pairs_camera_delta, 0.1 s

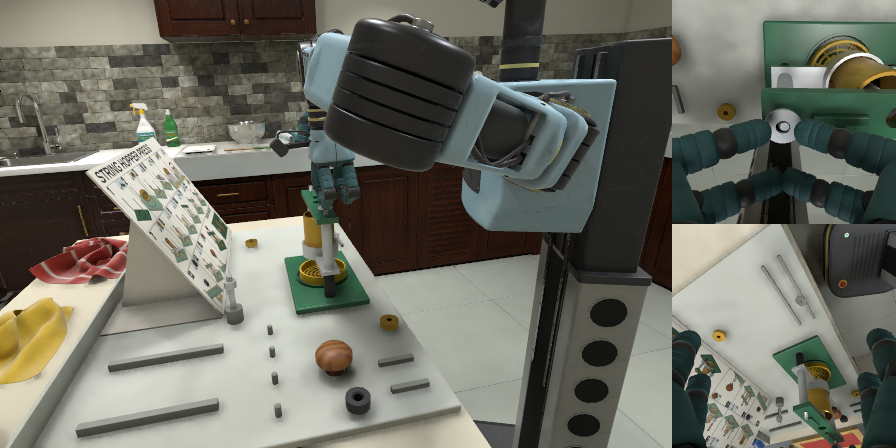R -24 -210 962, -4 99 10, 95 6 -31, 112, tips 18 -66 131, 19 66 131, -19 66 131, -19 -66 131. L 0 -23 637, 9 93 35, -22 -32 92, 12, tips 18 14 110, 19 -15 109, -19 -7 108, -19 6 108. Base. Camera 377, -4 -94 -34

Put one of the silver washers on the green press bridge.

R: position x=+0 y=+0 z=+0 thumb thumb_x=+0 thumb_y=+0 thumb_z=+0 index index_x=+0 index_y=+0 index_z=+0 middle middle_x=+0 middle_y=+0 middle_z=+0 ring ring_x=+0 ring_y=+0 ring_z=+0 | L: position x=+0 y=+2 z=+1 rotation rx=+0.0 ry=+0.0 rz=+0.1 grip=-12 thumb thumb_x=+0 thumb_y=-3 thumb_z=-3 index index_x=+0 index_y=+6 index_z=-3 middle middle_x=+0 middle_y=+3 middle_z=-2 ring ring_x=+0 ring_y=-3 ring_z=-2 | base forward=+0 left=+0 turn_left=+0.0
